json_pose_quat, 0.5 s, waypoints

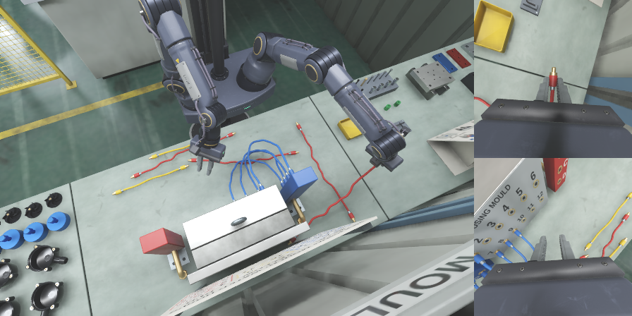R 456 -238 209, 35 -35 -87, -71 -70 0, 26. L 670 390 182, 7 45 -89, 96 20 17, 15. Base. Camera 767 -251 1019, -35 16 -92, 39 92 1
{"right": {"position": [0.456, -0.238, 0.209], "rotation": [0.098, 0.892, -0.371, 0.238], "gripper": 0.026}, "left": {"position": [0.670, 0.390, 0.182], "rotation": [0.116, -0.598, -0.766, -0.203], "gripper": 0.015}, "base": [0.000, 0.000, 0.000]}

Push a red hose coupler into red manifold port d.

{"left": {"position": [0.637, 0.411, 0.333], "rotation": [0.112, -0.607, -0.756, -0.217], "gripper": 0.000}}
